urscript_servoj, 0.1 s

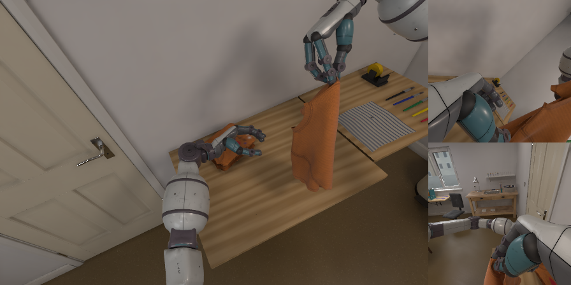R joints 114 24 -58 81 127 -92 3, 623 59 1384, -56 11 -82, 19 98 0, 0, tips 19 48 154, 31 63 155, 6 61 153. L joints 75 53 -51 81 146 -69 0, 711 211 1101, -57 -79 -21, -81 59 0, 50, tips 21 -23 153, 30 -93 155, 6 -94 154. Torso joints 481. Base. Camera 264 429 1734, 64 -9 -77, -32 -93 -16
servoj([1.9933, 0.4131, -1.0040, 1.4210, 2.2112, -1.5976, 0.0504]) # right
rq_move(255) # right
set_thumb([0.019, 0.048, 0.154]) # right
set_index([0.031, 0.063, 0.155]) # right
set_middle([0.006, 0.061, 0.153]) # right
servoj([1.3146, 0.9240, -0.8947, 1.4121, 2.5493, -1.2111, -0.0039]) # left
rq_move(147) # left
set_thumb([0.021, -0.023, 0.153]) # left
set_index([0.030, -0.093, 0.155]) # left
set_middle([0.006, -0.094, 0.154]) # left
set_torso([0.481])
set_base([0.000, 0.000, 0.0000])

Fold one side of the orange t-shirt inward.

set_thumb([0.026, 0.088, 0.135]) # right
set_index([0.028, 0.036, 0.142]) # right
set_middle([0.007, 0.051, 0.149]) # right
servoj([1.2917, 0.9336, -0.8917, 1.4640, 2.5439, -1.1729, 0.0039]) # left
set_thumb([0.021, -0.022, 0.153]) # left
set_index([0.030, -0.094, 0.154]) # left
